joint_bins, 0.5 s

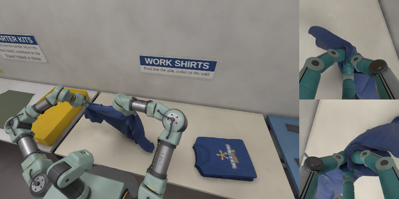R joints 126 16 -100 101 -116 89 61, 541 7 351, 56 10 -82, -83 3 -56, 5, tips 0 -9 147, 8 7 146, -12 5 146. L joints 114 61 -83 109 -131 108 14, 539 336 350, 57 0 -82, 82 1 57, 0, tips 0 4 148, 11 -6 149, -6 -5 148. Torso joints 322. Base. Camera -83 -312 1045, 72 22 -66, 26 -97 -4

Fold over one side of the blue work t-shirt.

128 128 128 128 128 128 128 12 128 117 130 128 128 128 128 128 128 128 128 128 128 128 128 128 19 128 128 128 128 128 128 128 128 128 128 128 128 128
